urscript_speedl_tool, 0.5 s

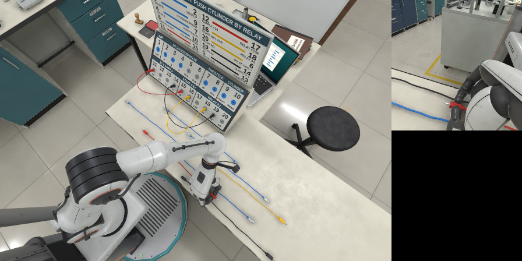R 42 881 7, 32 90 -30, -68 0 -73, 0, tips 24 52 154, 26 80 157, 9 64 89, -15 60 80, -31 59 73. Base. Camera 892, -4 93 36, 100 5 0

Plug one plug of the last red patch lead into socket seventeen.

speedl(in_tool([0.006, 0.001, -0.012, 0.00, 0.00, 0.00]), a=5)
rq_move(254)
set_thumb([0.000, -0.002, 0.000])
set_index([0.000, 0.000, 0.000])
set_middle([0.000, 0.000, 0.000])
set_ring([0.000, 0.000, 0.000])
set_little([0.000, 0.000, 0.000])
set_base([0.000, 0.000, 0.000])
